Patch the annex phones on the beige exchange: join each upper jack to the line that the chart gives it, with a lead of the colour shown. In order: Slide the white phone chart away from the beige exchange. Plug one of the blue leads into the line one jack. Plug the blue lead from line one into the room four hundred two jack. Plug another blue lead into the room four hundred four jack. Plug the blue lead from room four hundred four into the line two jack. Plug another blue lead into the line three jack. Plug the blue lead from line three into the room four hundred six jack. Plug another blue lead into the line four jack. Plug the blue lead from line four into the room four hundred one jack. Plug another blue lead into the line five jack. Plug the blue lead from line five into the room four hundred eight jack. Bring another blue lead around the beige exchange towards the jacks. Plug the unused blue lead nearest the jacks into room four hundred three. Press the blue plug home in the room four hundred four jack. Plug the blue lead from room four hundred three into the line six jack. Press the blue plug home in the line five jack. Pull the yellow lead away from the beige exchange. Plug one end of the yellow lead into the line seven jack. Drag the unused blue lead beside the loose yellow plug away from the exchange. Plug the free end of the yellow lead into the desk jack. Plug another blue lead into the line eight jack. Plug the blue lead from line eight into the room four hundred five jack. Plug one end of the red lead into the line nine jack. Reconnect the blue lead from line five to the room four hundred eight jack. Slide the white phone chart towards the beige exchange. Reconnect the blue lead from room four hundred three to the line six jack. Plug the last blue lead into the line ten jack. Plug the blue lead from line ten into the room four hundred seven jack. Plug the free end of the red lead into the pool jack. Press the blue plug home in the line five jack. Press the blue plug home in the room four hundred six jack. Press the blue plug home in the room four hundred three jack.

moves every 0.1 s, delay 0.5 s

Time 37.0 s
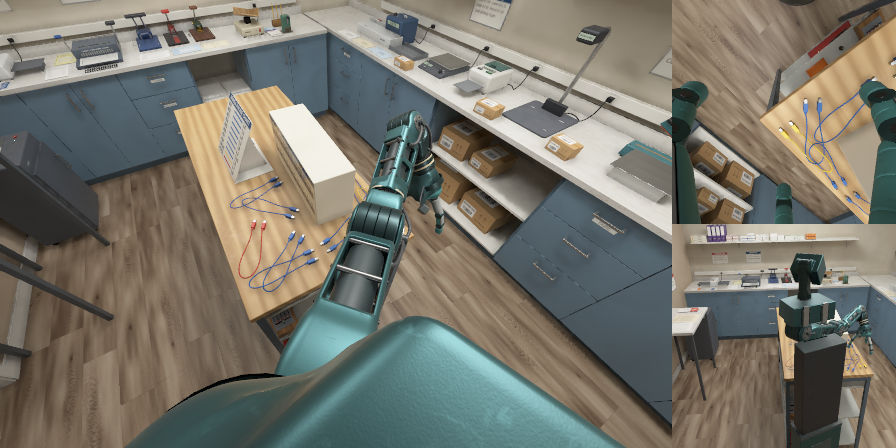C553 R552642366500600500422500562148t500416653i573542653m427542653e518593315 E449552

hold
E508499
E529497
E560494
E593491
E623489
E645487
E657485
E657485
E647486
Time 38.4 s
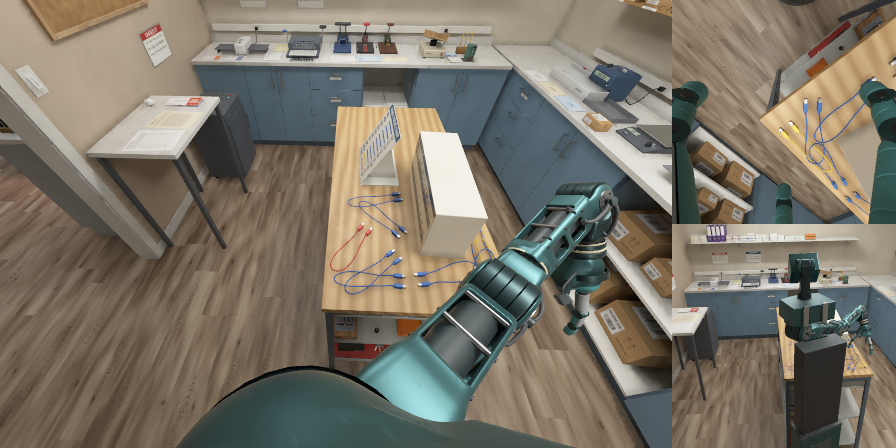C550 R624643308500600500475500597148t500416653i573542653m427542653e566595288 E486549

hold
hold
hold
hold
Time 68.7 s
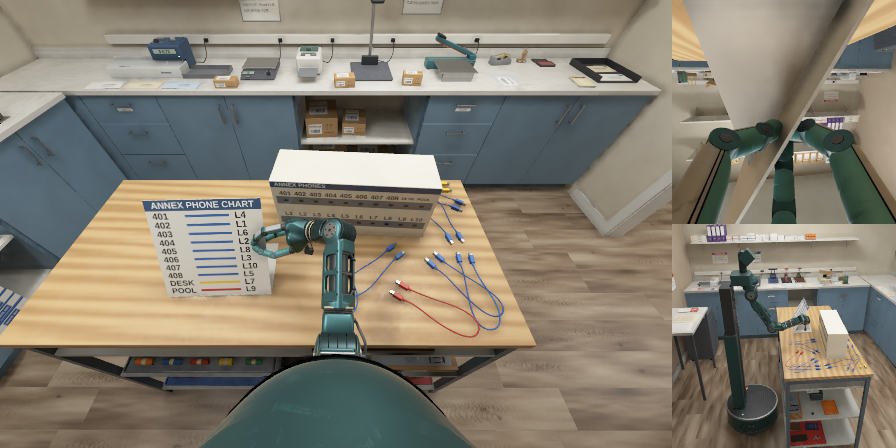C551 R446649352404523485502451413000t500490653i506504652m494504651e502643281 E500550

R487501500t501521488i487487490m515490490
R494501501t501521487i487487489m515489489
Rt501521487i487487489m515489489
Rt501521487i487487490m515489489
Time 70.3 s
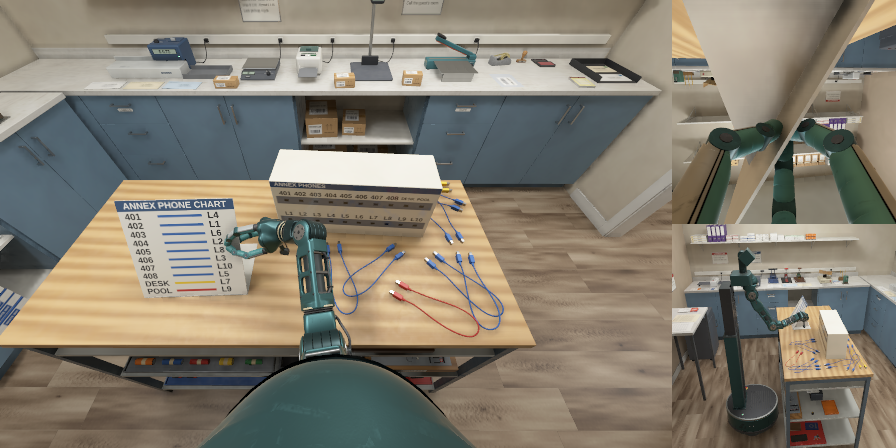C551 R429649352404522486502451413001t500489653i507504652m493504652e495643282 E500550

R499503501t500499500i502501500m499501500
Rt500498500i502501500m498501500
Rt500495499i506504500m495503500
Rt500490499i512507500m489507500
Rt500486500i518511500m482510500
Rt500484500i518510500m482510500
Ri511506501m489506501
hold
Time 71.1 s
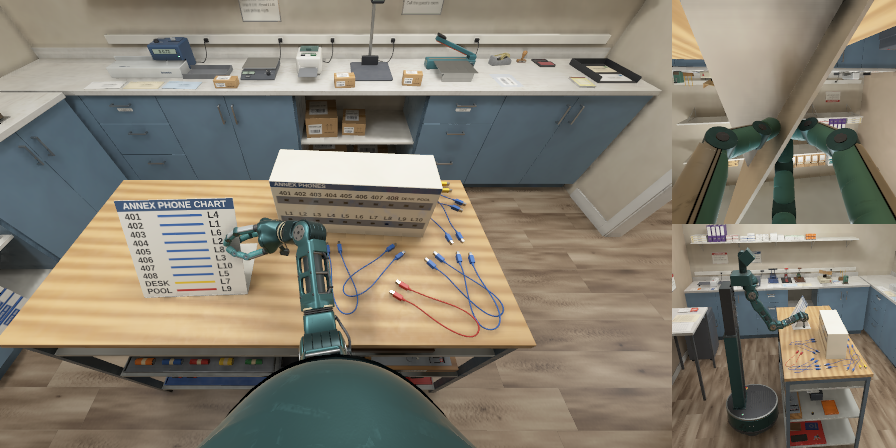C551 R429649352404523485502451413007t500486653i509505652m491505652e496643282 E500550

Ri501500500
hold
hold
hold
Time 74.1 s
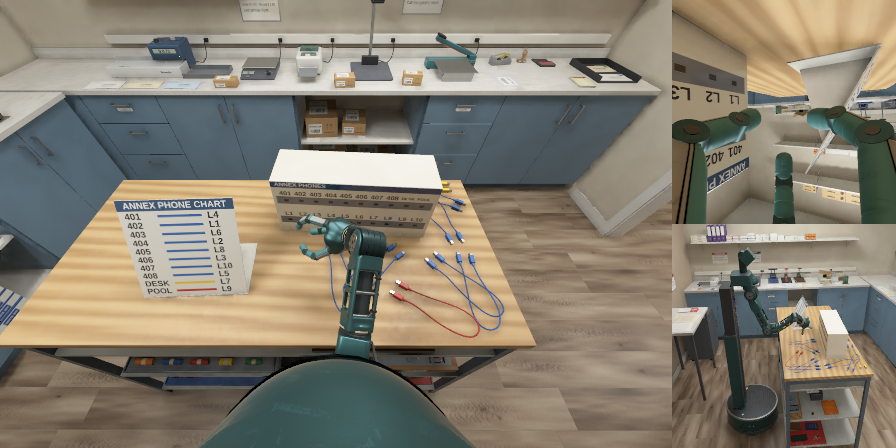C551 R481650361419546537443454432051t500466653i529517652m470517653e508647272 E500550

R506507501498516493500
R505507501499516493500
R504507501499516493500
R504508501498516493500
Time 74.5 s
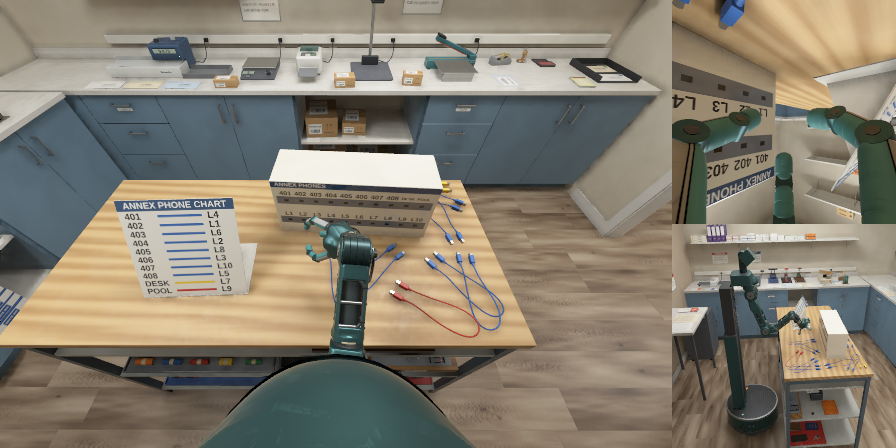C551 R485653363435554553424459449051t500466653i529517652m470517653e505649267 E500550

R504509502498516493500
R503509502498516493500
R503509501498517493500
R502509501498516493500
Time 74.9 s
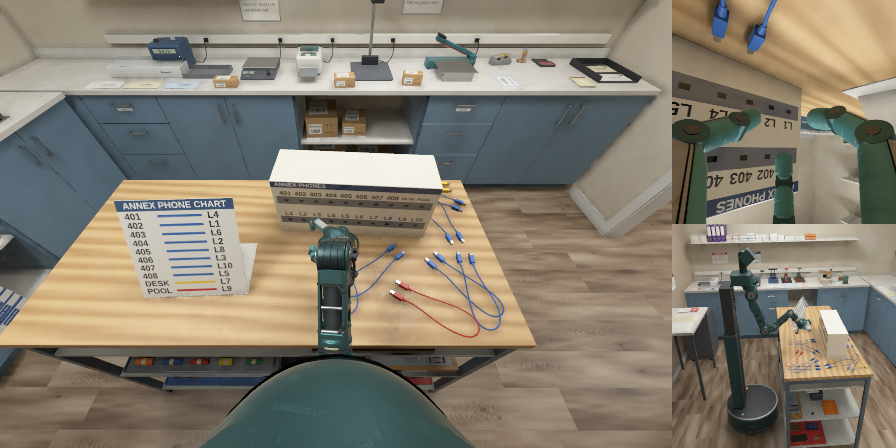C551 R489656363455561565411467470051t500466653i529517652m470517653e502650265 E500550

R501507501499512494500
R500504501500507496500
R500502500500504499500
hold
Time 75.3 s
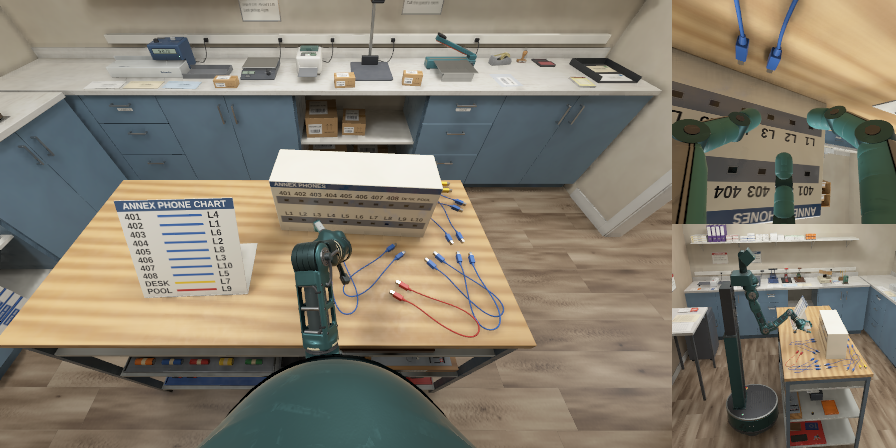C551 R491659364477566572403475492051t500466653i529517652m470517653e498649265 E500550

R500500500500500500500
hold
R500500500t500506500i495497501m506497500
Ri496498501m504498501
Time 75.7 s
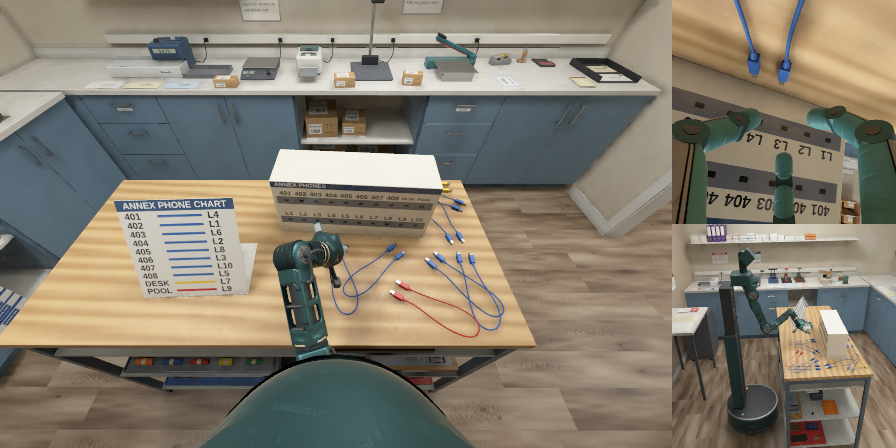C551 R492662364493568573402482507051t500466653i529517652m470517653e495649266 E500550

Rt500505500i496498501m510494497
Ri496498501m510494496
Ri496497501m510494496
Ri496497501m509495496
Ri495497501m509495495
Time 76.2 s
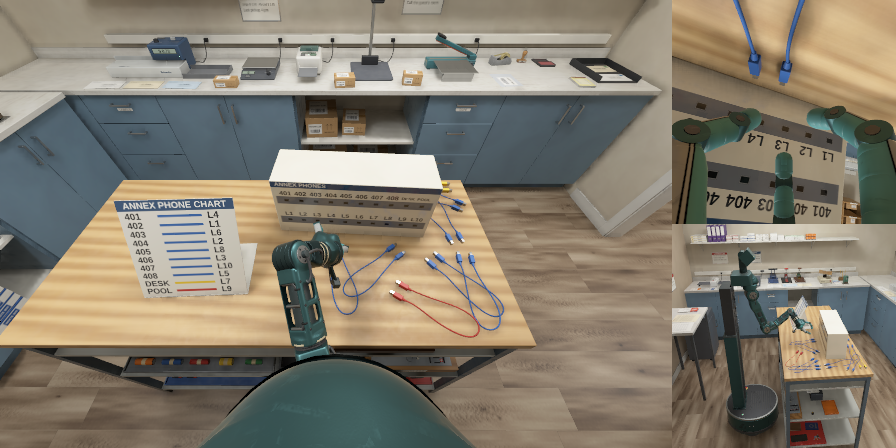C551 R492662364494568573402482508049t500468653i528516653m472516653e495649266 E500550

Ri494497500m509495495
Ri493496499m509495495
Ri492496498m508495494
Ri494496498m508495494
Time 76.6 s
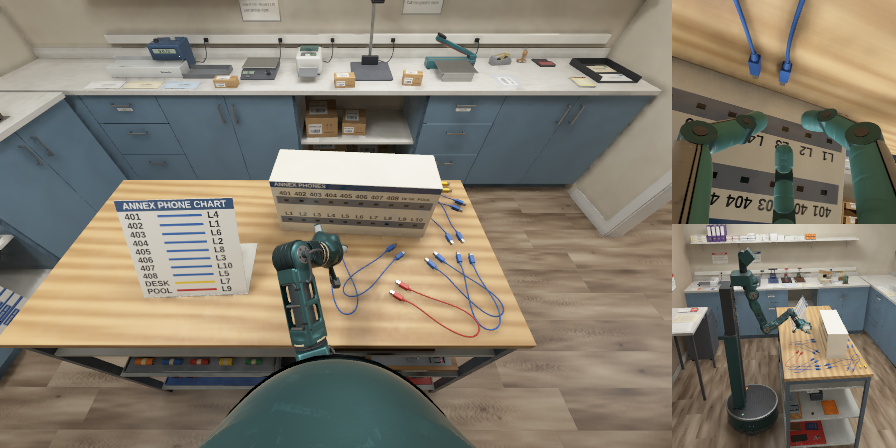C551 R492662364494568573402482508033t500473653i523513654m483510650e495649266 E500550

Rm508495494
Rm508496493
Rm513492486
R501504501m513493485
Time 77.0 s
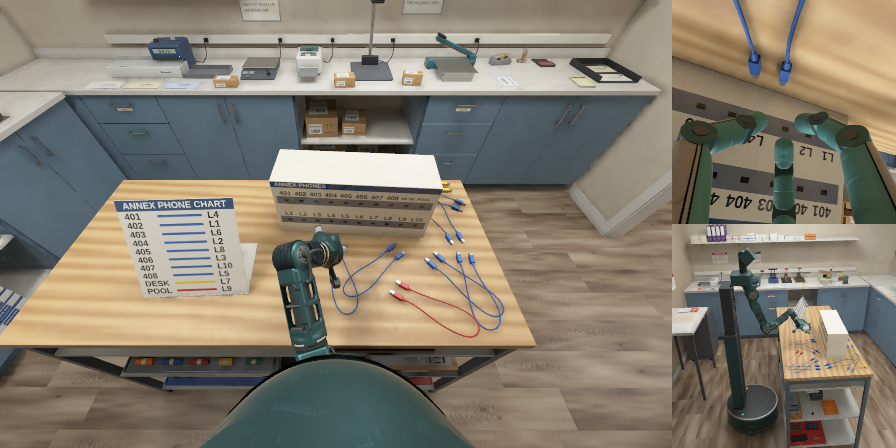C551 R492662364494568573402482508020t500473653i517510654m493504644e495649266 E500550

R501510503499499501500m512493484
R502516505499499502500m508495486
R503520506499498502500m504497489
R502522506500498503500m502499491
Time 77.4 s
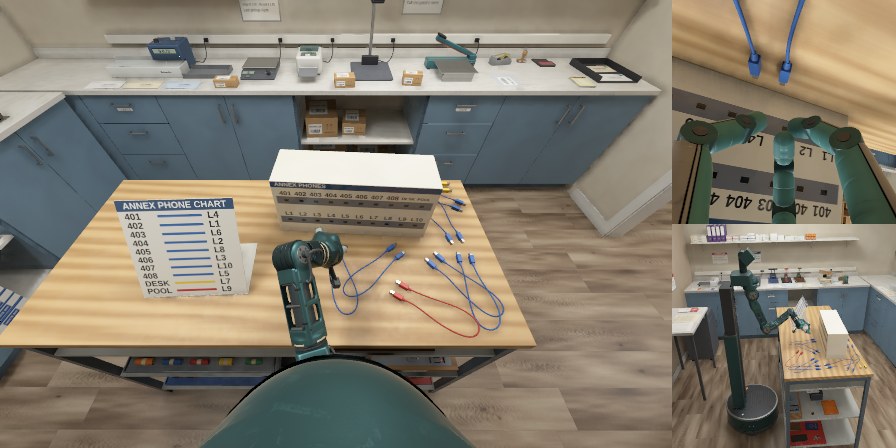C551 R492662364494568573402482508013t500473653i511506653m503498636e495649266 E500550

R501520505m500500492
R501515504500499502500t500501500m500500493
R502510502t500502499m500500493
R501505501t500503498m499500493
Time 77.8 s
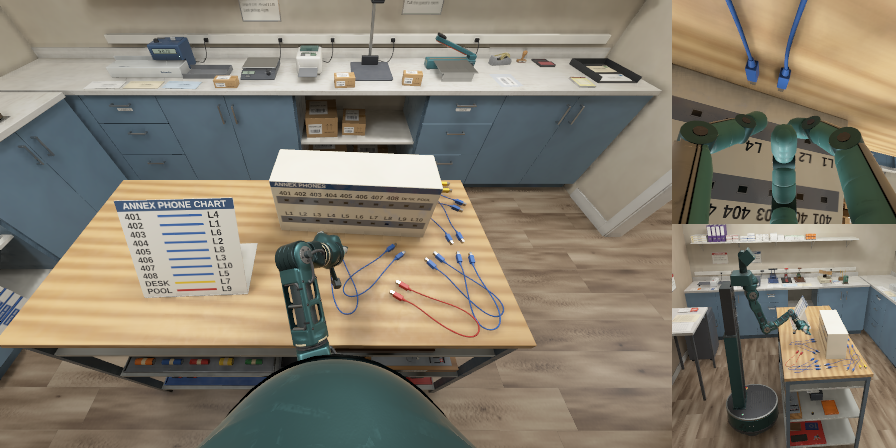C551 R492666366492568573402481507024t500473653i511506653m518490618e496649266 E500550

R500502500t500503497
Rt500503497m499500497
Rt500503497
R500500500t500503498
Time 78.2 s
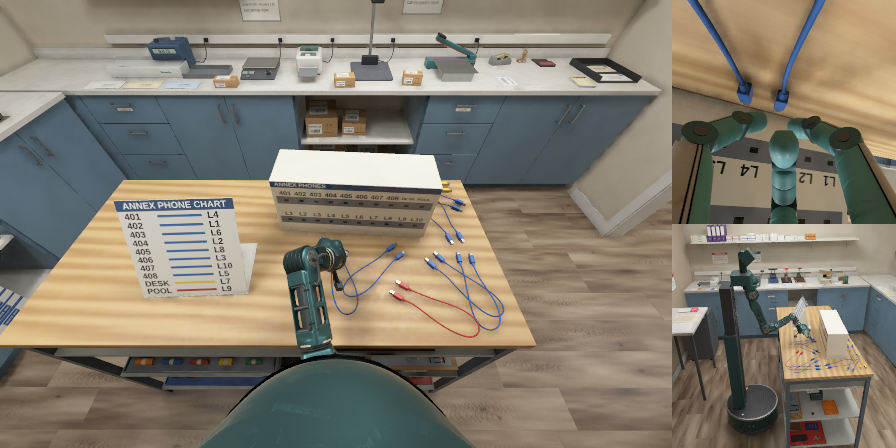C551 R493674368488568572403478505025t500473653i511506653m519489607e497649265 E500550

R500504503499499500500
R500509505t500501499
R500511504
R499509501
R499507500
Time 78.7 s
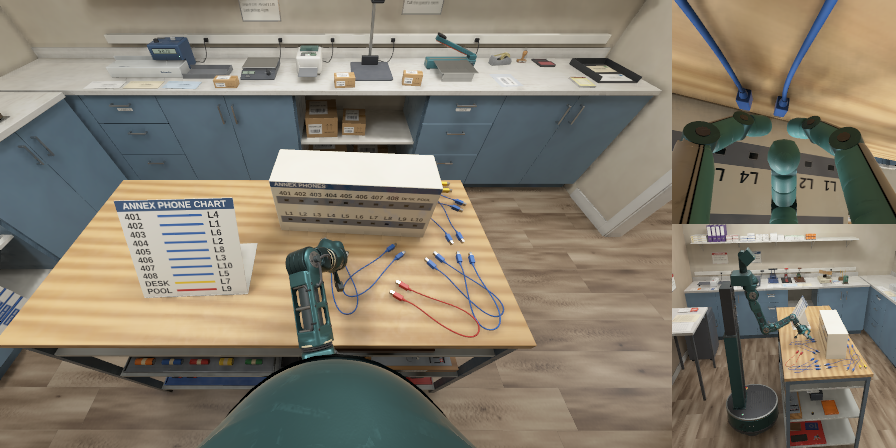C551 R493675368488568572403478505021t500478648i511506653m519489599e497649265 E500550

R500506500
hold
Rt500501499
R500500500t500501500
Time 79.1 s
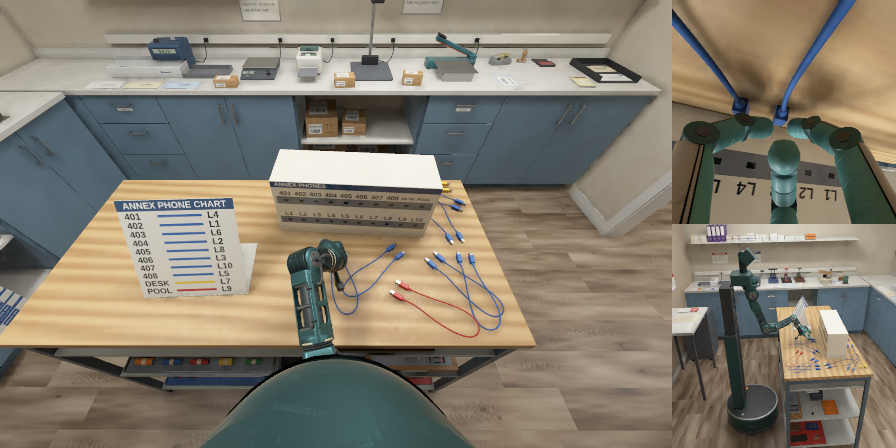C551 R493678369487569571403478504020t500480647i511506653m519489599e497649266 E500550

Rt500500501i499499500
Rt500494502
Rt500494499i498499499
Rt500496500
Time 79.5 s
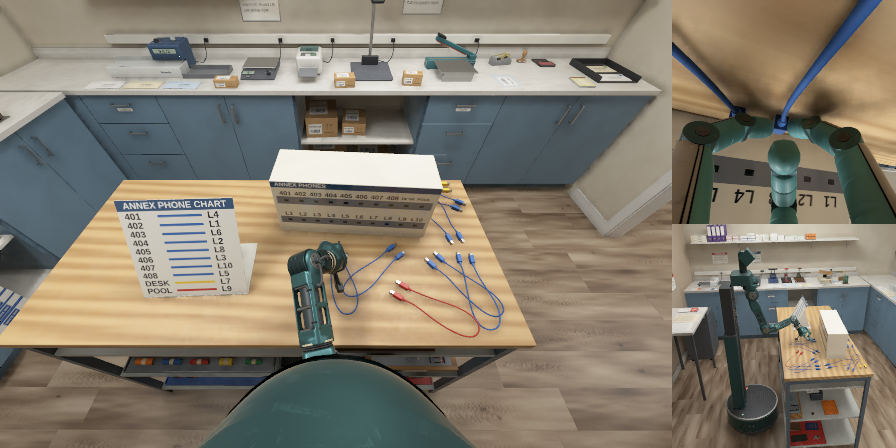C551 R493680370487569572403478504020t500480647i511506653m519489599e497649266 E500550

Rt500500501i501500500
Rt500502501
hold
hold
Rt500501500
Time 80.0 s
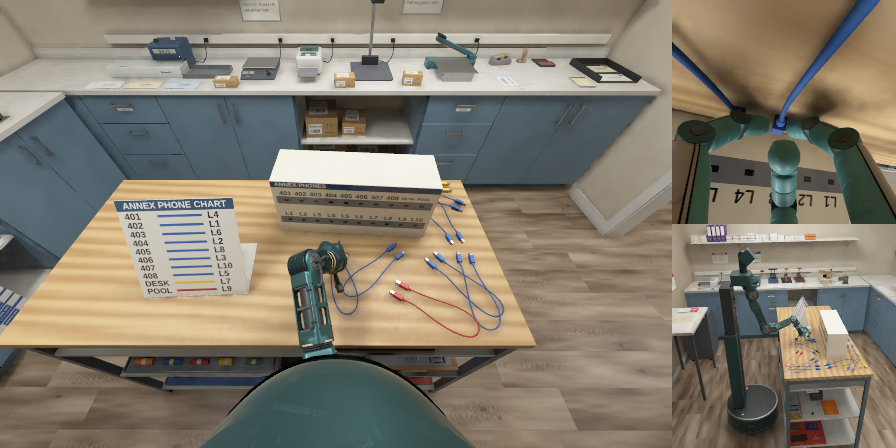C551 R493680369487569572403478504022t500475647i510506652m519489599e497649266 E500550

hold
Rt500501499
hold
hold
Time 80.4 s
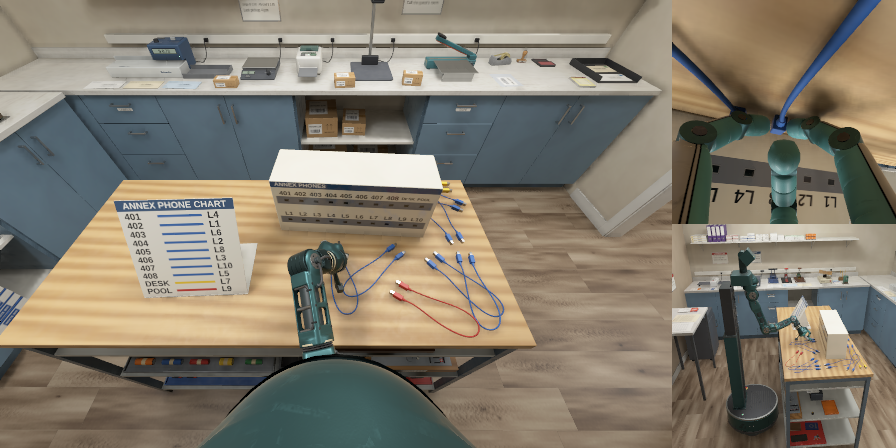C551 R493680369487569572403478504021t500476648i510506652m519489599e497649266 E500550

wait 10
Rt500495501i505503500
hold
hold
Rt500498500i503502501
Ri504503501
Ri505503502
Ri506504502
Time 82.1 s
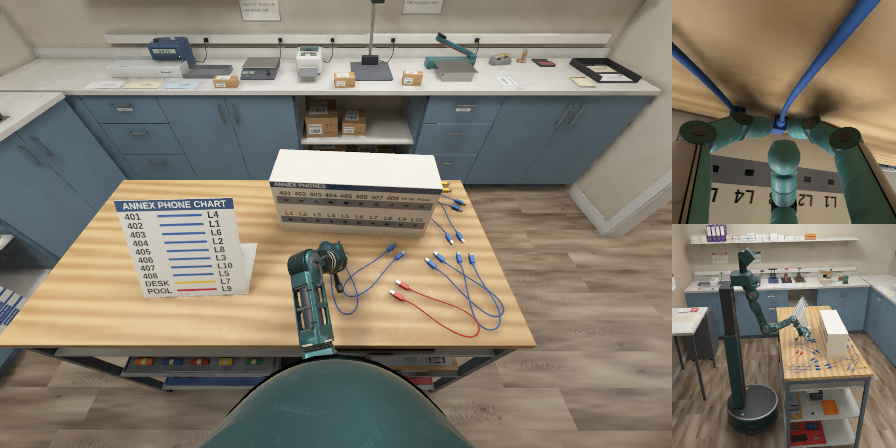C551 R493680369487569572403478504022t500477647i511507652m519489599e497649266 E500550

Ri507504503
hold
hold
R499498500
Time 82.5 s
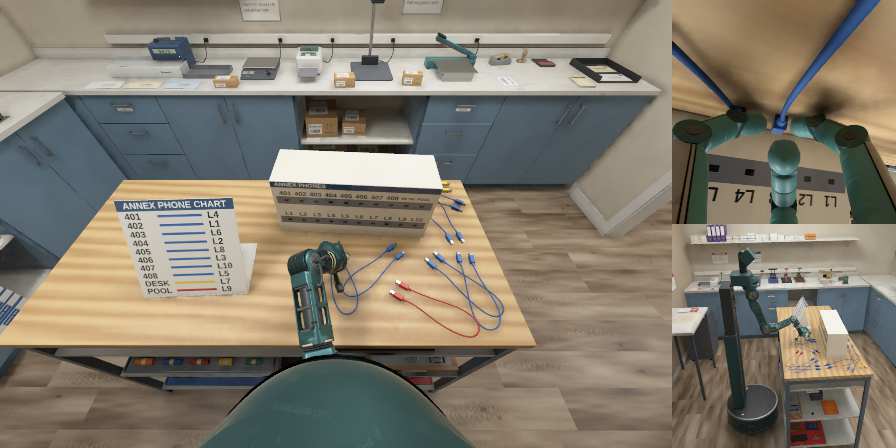C551 R493680370487569572403478504027t500472648i514508652m519489599e497649266 E500550

R499494500i505503502
R499489500
R499487500i498499499
R500491499i496498499
R500496500i496497499
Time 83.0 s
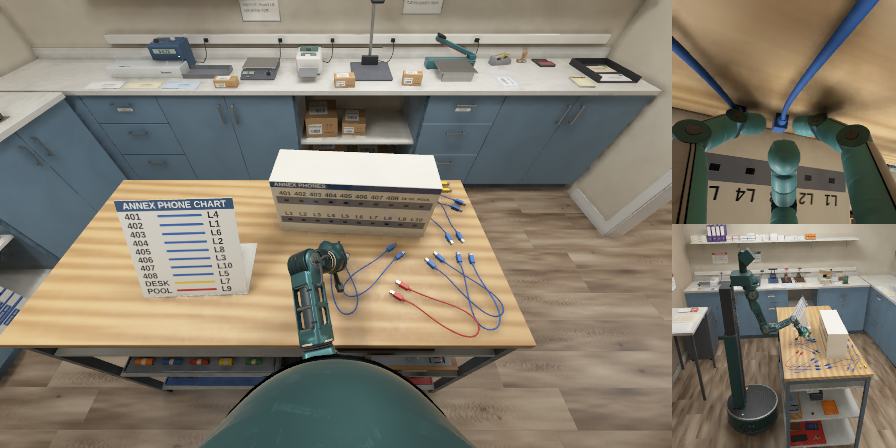C551 R493680370487569572403477504029t500472648i516509653m519489599e497649266 E500550

Ri497498499
hold
hold
hold
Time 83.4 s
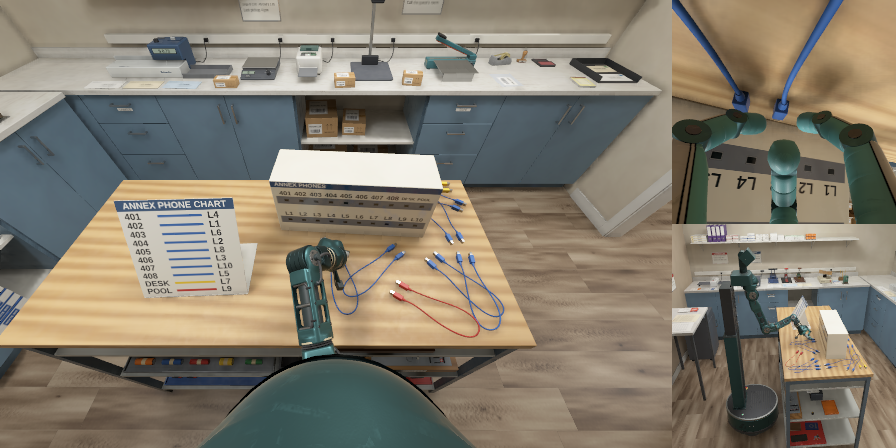C551 R492676369487569572403478504031t500472648i519511654m519489599e497649266 E500550

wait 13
Rm499501510
Rm495503514
Rm495503514
Rm496502511
Rm498501509
Rm499501508
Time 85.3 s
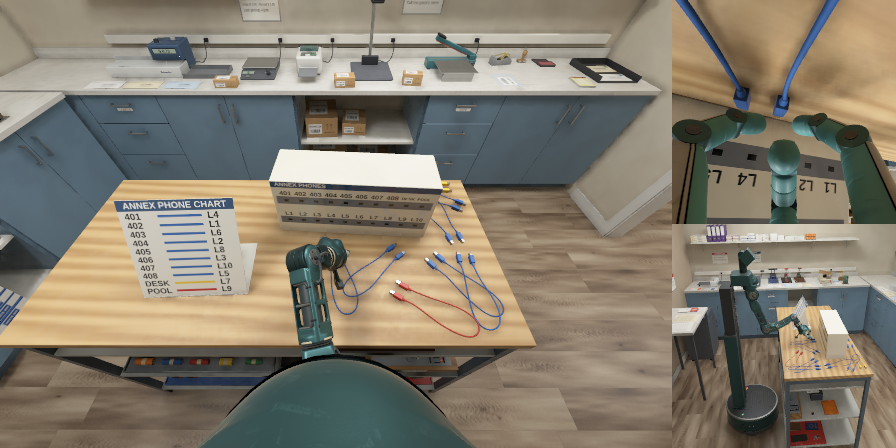C551 R492675369487569572403478504028t500472648i516509653m519489600e497649267 E500550

Rm499501507
Rm498501507
Rm498501507
Rm498501507
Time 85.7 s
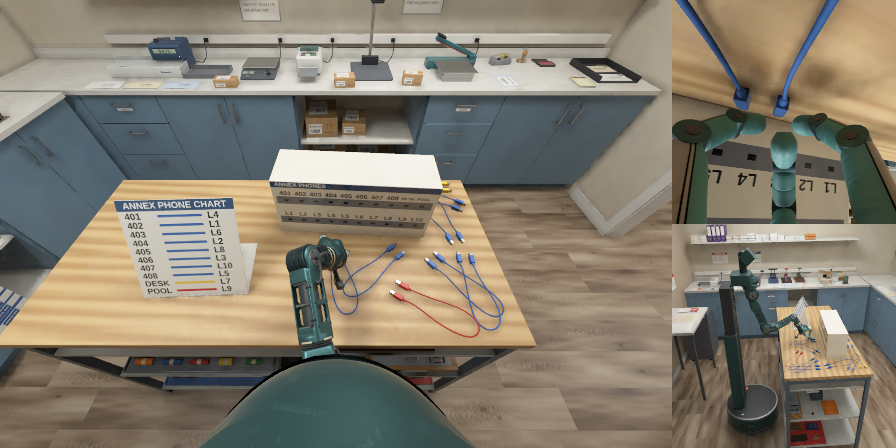C551 R492675369487569572403478504025t500472648i516509653m514492616e497649267 E500550

Rm498501507
hold
hold
hold
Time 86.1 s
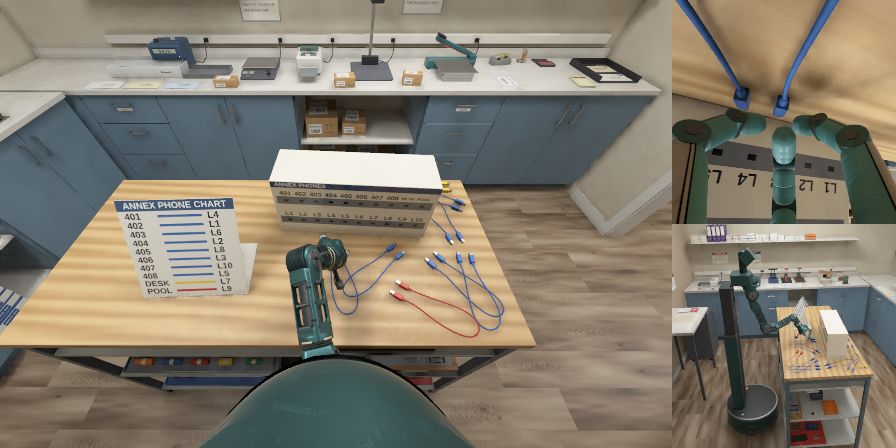C551 R492675369487569572403478504024t500472648i516509653m512493626e497649267 E500550

Rt500499501
Rt500498502
Rt500497503
Rt500496503
Rt500496502
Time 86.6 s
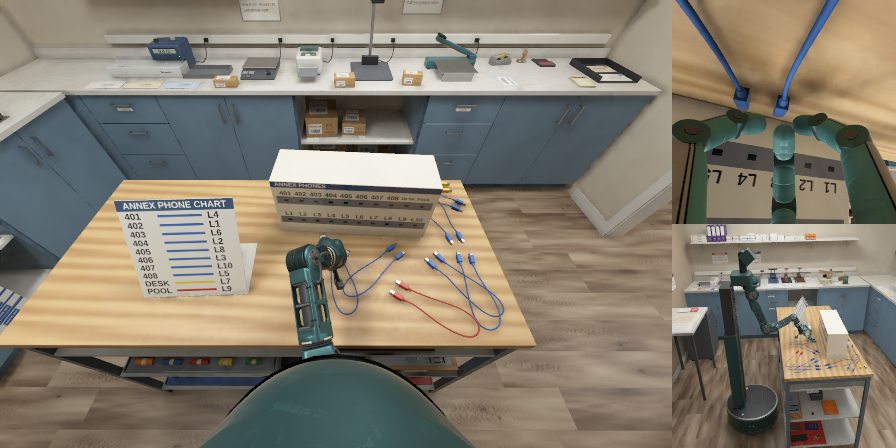C551 R492675369487569572403478504022t500472648i516509653m510494634e497649267 E500550

Rt500496502
Rt500498501
hold
Rt500510500
Rt500511500
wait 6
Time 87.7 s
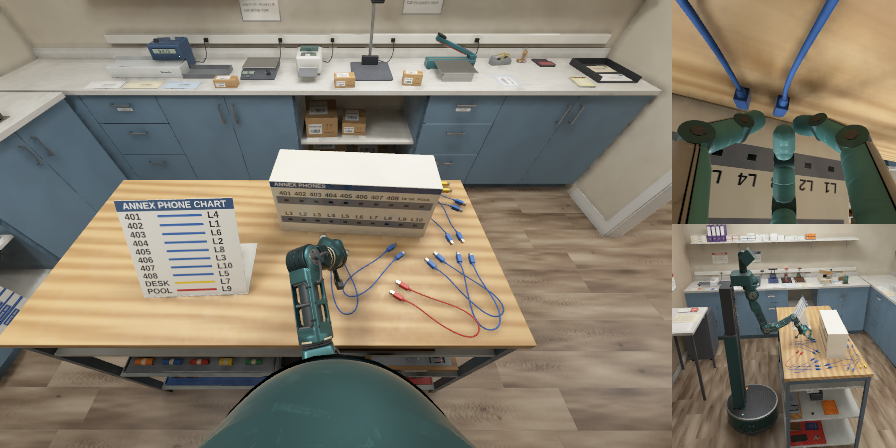C551 R492675369487569572403478504021t500473653i516509653m510494634e497649267 E500550

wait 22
R502503501500506504500
R503506502500511507500
R503507502500508506500
R502508501
R501508500
R500507499
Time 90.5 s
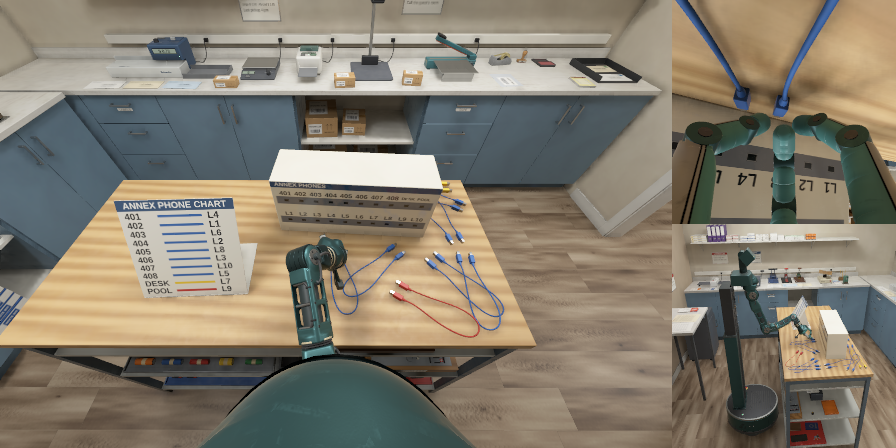C551 R492675369487569572403477505019t500476653i516509653m510494634e497649267 E500550

R500504499
hold
hold
hold
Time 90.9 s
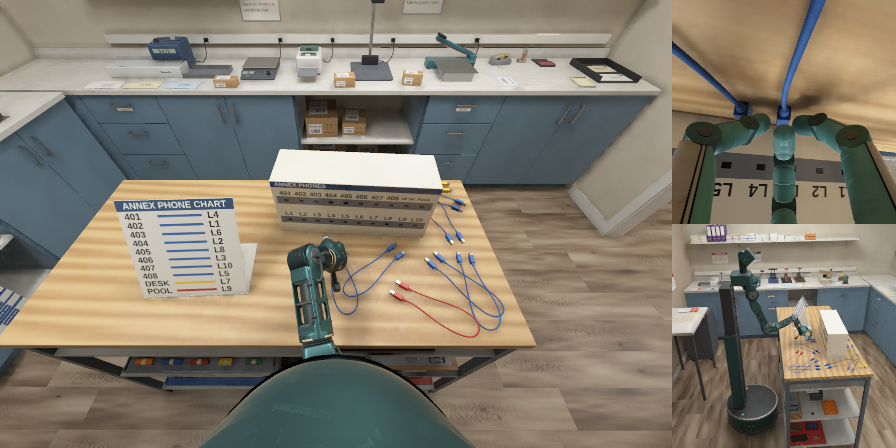C551 R494678370489568573405471514019t500476653i516509653m510494634e497648268 E500550

R499500500
R499500500500501500500
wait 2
Rt500510500i491495500
Rt500514500i486492494
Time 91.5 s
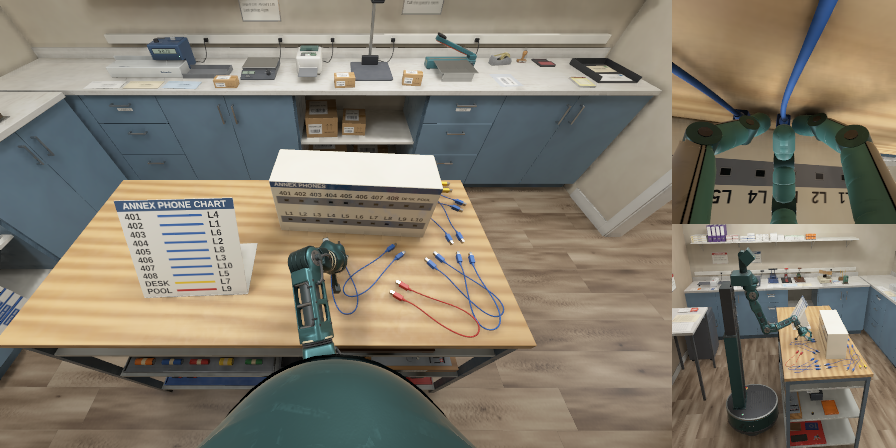C551 R494680370489568573405471514019t500476653i516509653m510494634e497649267 E500550

Rt500513500i487492494
Rt500515498i484491490
Rt500519495i482490488
Rt500523491
